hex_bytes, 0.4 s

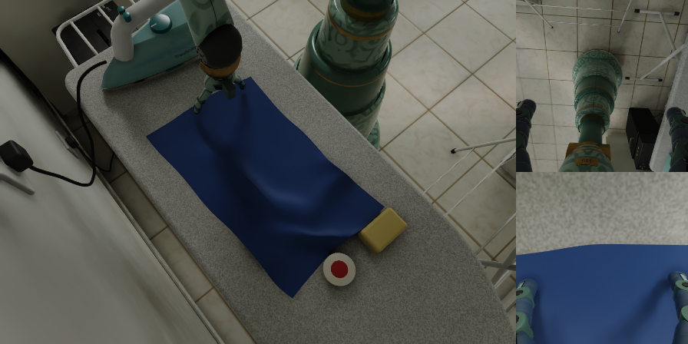R -66 635 387, -8 99 9, 84 2 54, 83, tips 0 -50 96, 0 49 97. L 468 299 416, 0 100 0, -77 0 -63, 83, tips 0 50 96, 0 -49 97. Camera 1533, 1 94 35, 100 -1 0

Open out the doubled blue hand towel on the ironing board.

7F880B862800800800000800800800800800800800800800800800800000800800800800800800
